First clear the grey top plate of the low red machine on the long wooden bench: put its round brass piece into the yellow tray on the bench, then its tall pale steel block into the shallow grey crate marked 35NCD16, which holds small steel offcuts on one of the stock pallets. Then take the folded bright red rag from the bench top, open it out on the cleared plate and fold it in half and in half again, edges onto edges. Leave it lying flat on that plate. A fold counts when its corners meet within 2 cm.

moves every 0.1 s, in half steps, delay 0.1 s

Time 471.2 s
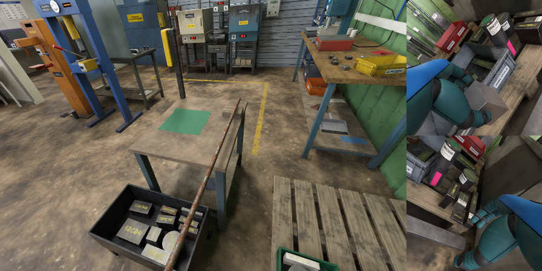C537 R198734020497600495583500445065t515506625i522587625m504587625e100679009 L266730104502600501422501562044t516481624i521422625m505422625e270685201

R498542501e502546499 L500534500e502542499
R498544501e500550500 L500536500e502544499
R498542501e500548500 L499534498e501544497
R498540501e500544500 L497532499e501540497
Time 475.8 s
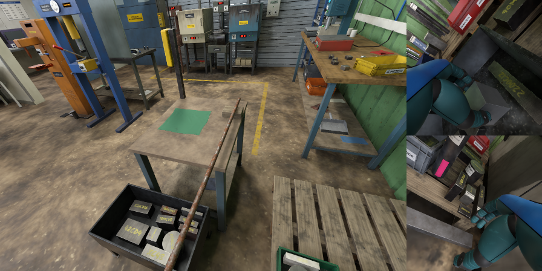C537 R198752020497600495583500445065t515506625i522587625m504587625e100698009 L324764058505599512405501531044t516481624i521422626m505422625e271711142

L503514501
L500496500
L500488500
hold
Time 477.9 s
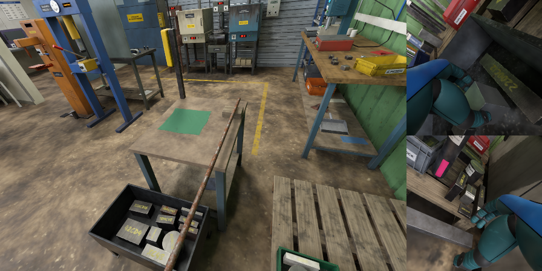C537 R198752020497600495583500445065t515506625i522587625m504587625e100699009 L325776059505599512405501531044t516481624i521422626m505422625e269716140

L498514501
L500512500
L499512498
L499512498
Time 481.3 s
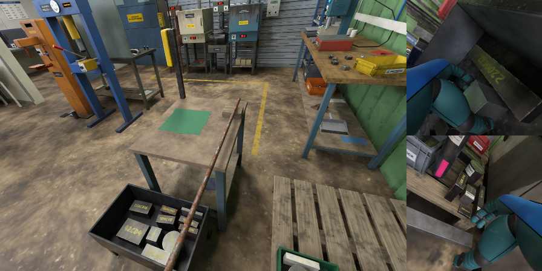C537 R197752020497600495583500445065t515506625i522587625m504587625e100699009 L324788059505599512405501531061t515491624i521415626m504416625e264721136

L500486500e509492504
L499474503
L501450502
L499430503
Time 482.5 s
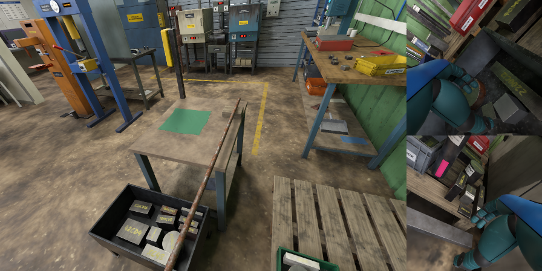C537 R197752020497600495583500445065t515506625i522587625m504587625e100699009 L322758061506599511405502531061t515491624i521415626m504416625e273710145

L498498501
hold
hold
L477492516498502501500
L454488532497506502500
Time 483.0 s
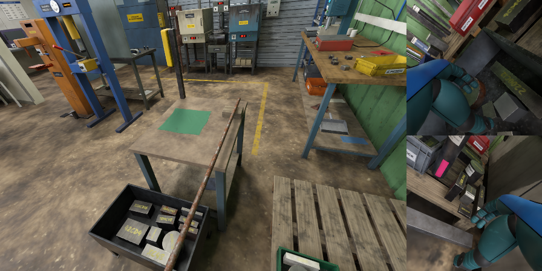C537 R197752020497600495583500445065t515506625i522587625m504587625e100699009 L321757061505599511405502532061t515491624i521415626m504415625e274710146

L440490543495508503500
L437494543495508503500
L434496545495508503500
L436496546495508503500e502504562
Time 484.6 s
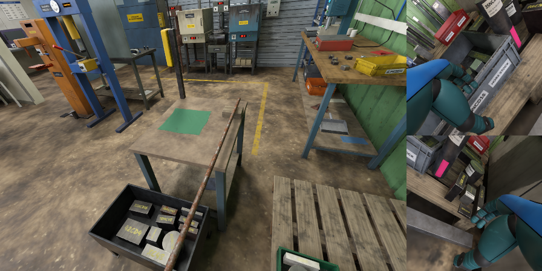C537 R198752020497600495583500445065t515506625i522587625m504587625e100699009 L273752097502600500418501557061t515491624i521415626m504415625e272710193

L459490541500510500500
L473492525501508502500
L487496513
hold
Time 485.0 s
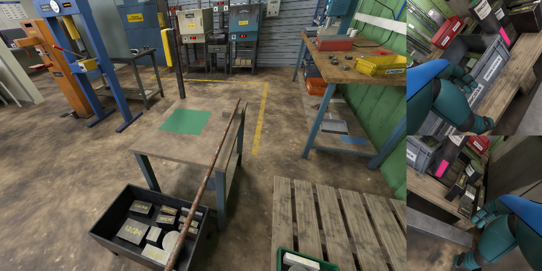C537 R197752020497600495583500445065t515506625i522587625m504587625e100699009 L266751105502600500422501563061t515491624i521415626m504415625e270706201

hold
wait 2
L500496500
R500494500 L500492500e503490498
R500486500e500488500 L500486500e503482498
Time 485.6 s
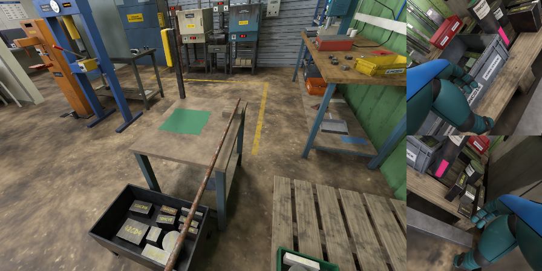C537 R198752020497600495583500445065t515506625i522587625m504587625e100699009 L266751105502600501422501563061t515491624i521415626m504415625e270706202

R498478501e500480500 L500478500e502478499
R498470501e500472500 L498470501e500472500
R498464501e500466500 L498464501e500466500
R500454500e500458500 L501456502e500460500
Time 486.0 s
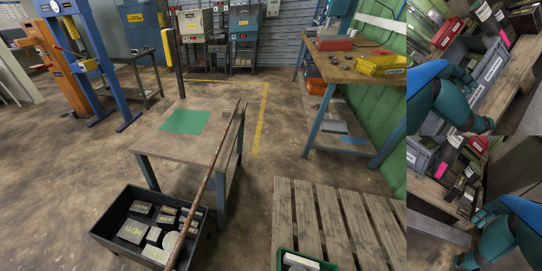C537 R197748020497600495583500445065t515506625i522587625m504587625e100695009 L266747105502600501422501563061t515491624i521415626m504415625e270701202

R500448500e502454499 L501448502e502456499
R500448500e502456499 L500450500e502458499
R500452500e500458500 L498452501e501458497
R500454500e500458500 L500454500e499458498
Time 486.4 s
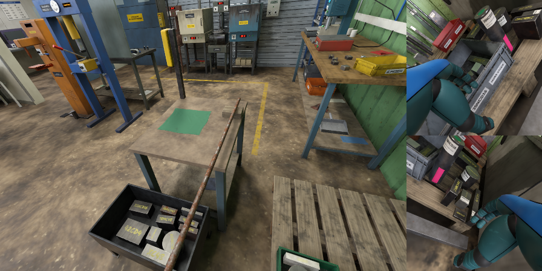C537 R197739020497600495583500445065t515506625i522587625m504587625e100686008 L266738105502600501422501563061t515491624i521415626m504415625e270693202

R498454501e500456500 L498454501e500456500
R498452501e500456500 L500452500e501456497
R498456501e500460500 L498456501e502458499
R500460500e500464500 L500462500e500462500
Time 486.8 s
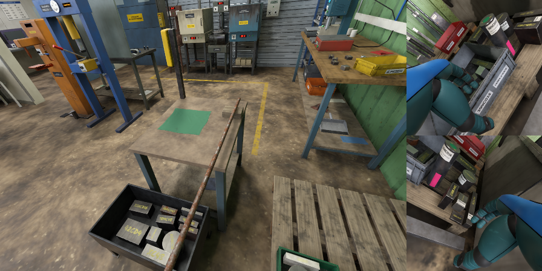C537 R197730020497600495583500445065t515506625i522587625m504587625e100677008 L266729105502600501422501563061t515491624i521415626m504415625e270684202

R500458500e500462500 L498460501e500462500
R500456500e502460499 L500456500e500462500
R500460500e500462500 L500458500e500462500
R498458501e500460500 L500456500e500460500
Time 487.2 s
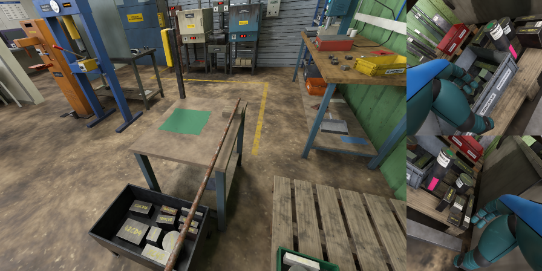C537 R198722020497600495583500445065t515506625i522587625m504587625e100669008 L265721105502600501422501563061t515491624i521415626m504415625e270676202

R498456501e500458500 L498456501e500458500
R498454501e500458500 L499454503e500458500
R500458500e502462499 L499460503e500460500
R500462500e502466499 L500464500e500464500
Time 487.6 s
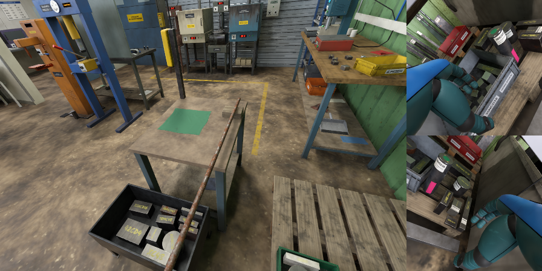C537 R197714020497600495583500445065t515506625i522587625m504587625e100661008 L266712105502600501422501563061t515491624i521415626m504415625e270668202

R500462500e500464500 L500462500e499464498
R499458503e500460500 L500458500e499462498
R499456503e500458500 L498456501e499460498
R498452501e500456500 L498452501e501456497
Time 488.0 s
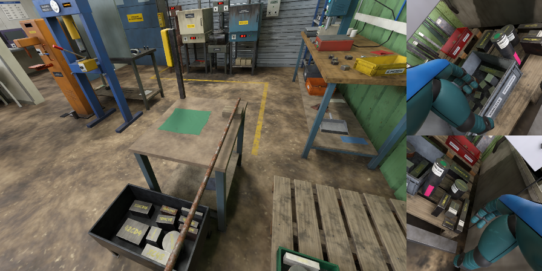C537 R198706020497600495583500445065t515506625i522587625m504587625e100653008 L266705105502600501422501563061t515491624i521415626m504415625e270660202

R500454500e500458500 L498454501e502456499
R498456501e500460500 L499456503e500460500
R498462501e500464500 L498462501e500464500
R498462501e500466500 L500462500e499464498
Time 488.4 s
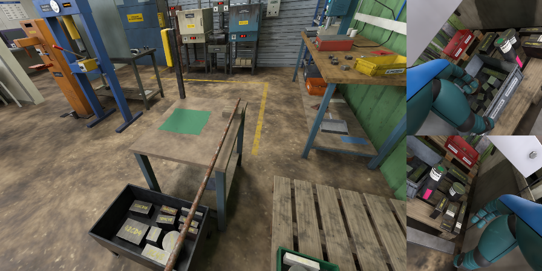C537 R198697020497600495583500445065t515506625i522587625m504587625e100645008 L266696105502600501422501563061t515491624i521415626m504415625e270651202

R500458500e502462499 L500458500e499460498
R500454500e502458499 L500454500e500458500
R498458501e500460500 L499458503e500460500
R499458503e500462500 L498458501e500462500
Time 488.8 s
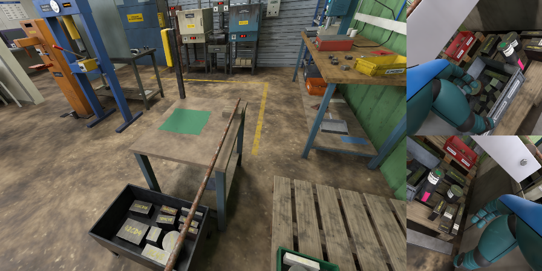C537 R198690020497600495583500445065t515506625i522587625m504587625e100637008 L266688105502600501422501563061t515491624i521415626m504415625e270643202

R499458503e502460499 L498458501e499460498
R500456500e502458499 L498456501e499458498
R500454500e500458500 L501456502e500458500
R498456501e500460500 L500456500e500460500
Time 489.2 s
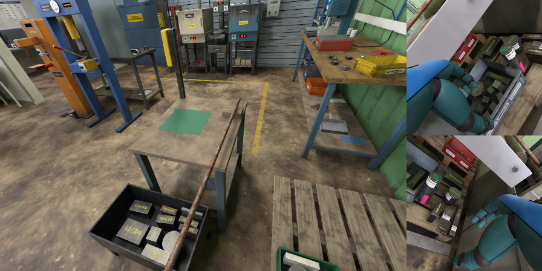C537 R198681020497600495583500445065t515506625i522587625m504587625e100629008 L266680105502600501422501563061t515491624i521415626m504415625e270635202

R498458501e500460500 L498456501e501460497
R498460501e500462500 L498458501e501462497
R500464500e501466502 L499466503e500466500
R498472501e501472502 L500474500e497470499
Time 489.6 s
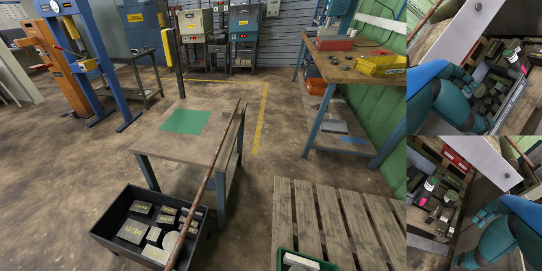C537 R197673020497600495583500445065t515506625i522587625m504587625e100620008 L266672105502600501422501563061t515491624i521415626m504415625e270627202

R498482501 L498482501
L498490501
hold
hold
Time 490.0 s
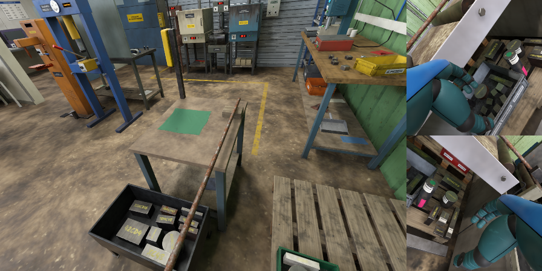C537 R197670020497600495583500445065t515506625i522587625m504587625e100616009 L265668105502600501422501563061t515491624i521415626m504415625e270623202

hold
hold
R501492502e502494499 L498494501e499494498
R501486502 L500488500
R498478501e500482500 L500480500e499482498
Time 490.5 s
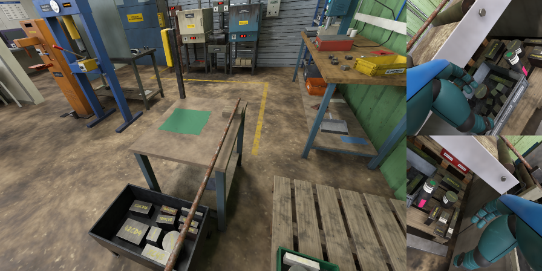C537 R198669020497600495583500445065t515506625i522587625m504587625e100616009 L266668105502600501422501563061t515491624i521415626m504415625e270622202

R498474501e500476500 L499472503e500476500
R498464501e500466500 L499462503e500466500
R498458501e502462499 L498458501e502462499
R498450501e502458499 L498450501e502458496
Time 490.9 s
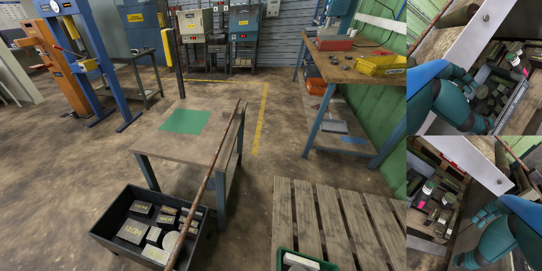C537 R198663020497600495583500445065t515506625i521587625m504587625e100611008 L266662105502600501422501563061t515491624i521415626m504415625e270618202

R500454500e502462499 L498454501e501462497
R500456500e502462499 L498456501e499462498
R498454501e500458500 L500456500e499458498
R498452501e500456500 L498452501e500454500
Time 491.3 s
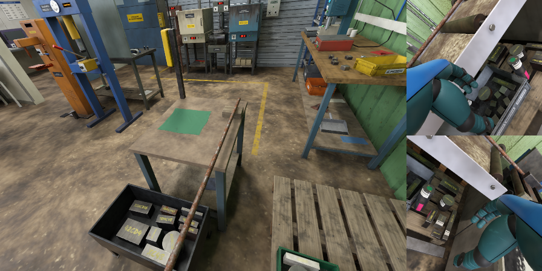C537 R198655020497600495583500445065t515506625i522587625m504587625e100603008 L266653105502600501422501563061t515491624i521415626m504415625e270609202

R499452503e500456500 L498452501e500456500
R498452501e502454499 L499452503e499454498
R498454501e502456499 L501454502e500456500
R498456501e502460499 L498456501e502458499
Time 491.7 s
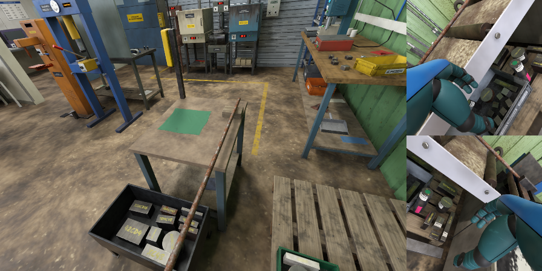C537 R197645020497600495583500445065t515506625i522587625m504587625e100594008 L266644105502600501422501563061t515491624i521415626m504415625e270600202

R499458503e502462499 L498458501e501462497
R500460500e502464499 L498462501e499464498
R500460500e500462500 L498460501e499462498
R498456501e500460500 L498456501e499458498
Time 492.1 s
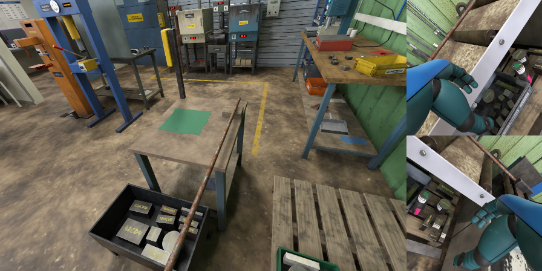C537 R198637020497600495583500445065t515506625i522587625m504587625e100586008 L266636105502600501422501563061t515491624i521415626m504415625e270592202

R498454501e500456500 L499452503e500456500
R498454501e502458499 L499454503e500458500
R499458503e502462499 L498458501e501462497
R499458503e500464500 L500460500e501464497
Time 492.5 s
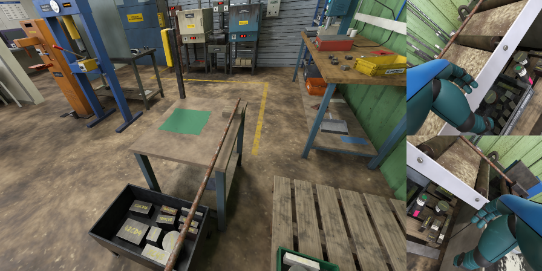C537 R198629020497600495583500445065t515506625i522587625m504587625e100577008 L266627105502600501422501563061t515491624i521415626m504415625e270583202

R498460501e500464500 L500462500e499464498
R498458501e500462500 L498460501e499462498
R498454501e502458499 L498454501e501458497
R498456501e502460499 L499456503e500458500
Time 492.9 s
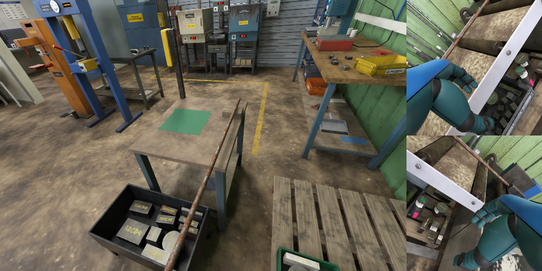C537 R198621020497600495583500445065t515506625i522587625m504587625e100569008 L266620104502600501422501563061t515491624i521415626m504415625e270576202

R498458501e502460499 L499456503e500460500
R498462501e500464500 L498462501e499464498
R498458501e502462499 L498456501e499460498
R499456503e502460499 L498456501e499460498
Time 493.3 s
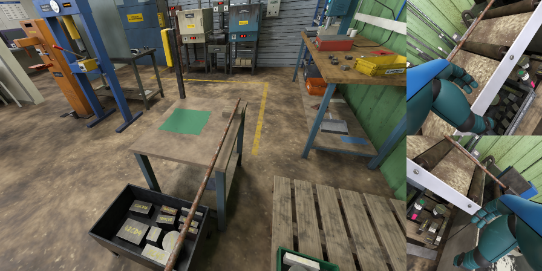C537 R197613020497600495583500445065t515506625i522587625m504587625e100561008 L266612105502600501422501563061t515491624i521415626m504415625e270568202

R499454503e502458499 L499454503e500458500
R498456501e502460499 L498458501e501460497
R498458501e500462500 L498460501e501462497
R498460501e501464502 L498460501e499462498
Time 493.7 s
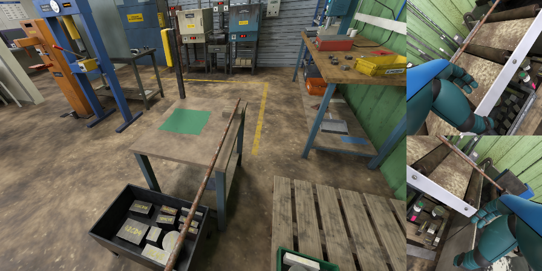C537 R197604020497600495583500445065t515506625i522587625m504587625e100553008 L266603105502600501422501563061t515491624i521415626m504415625e270559202

R498458501e501460502 L499456503e500458500
R498458501e502460499 L499456503e500458500
R498458501e502462499 L498458501e501462497
R499458503e502462499 L498460501e501464497
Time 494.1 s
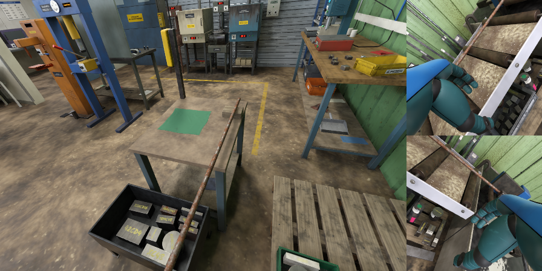C537 R197597020497600495583500445065t515506625i522587625m504587625e100545008 L266595105502600501422501563061t515491624i521415626m504415625e270551202

R498460501e502464499 L498462501e499464498
R498462501e502464499 L499462503e499464498
R498462501e502466499 L498462501e499466498
R499460503e503464501 L498460501e499464498
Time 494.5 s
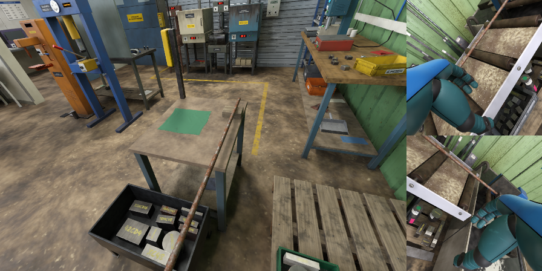C537 R197589020497600495583500445065t515506625i522587625m504587625e100537008 L266588105502600501422501563061t515491624i521415626m504415625e270544202

R499464503e501466502 L498464501e499462498
R498472501e501470502 L499472503e497468499
R498480501e501478502 L499478503e499478498
R498488501
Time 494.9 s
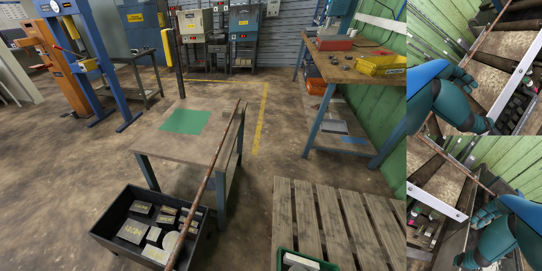C537 R198583020497600495583500445065t515506625i522587625m504587625e100530009 L266582105502600501422501563061t515491624i521415626m504415625e270536202

hold
hold
L498494501
hold
L498496501
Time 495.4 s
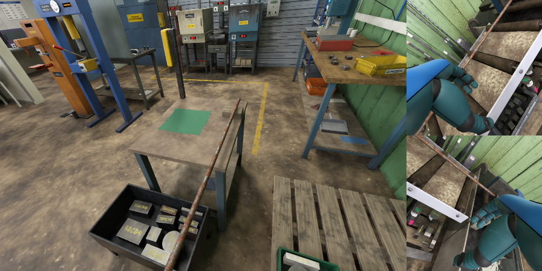C537 R198582020497600495583500445065t515506625i522587625m504587625e100529009 L266581105502600501422501563061t515491624i521415626m504415625e270535202

hold
R499496503 B496501501
B489502504
B481503508
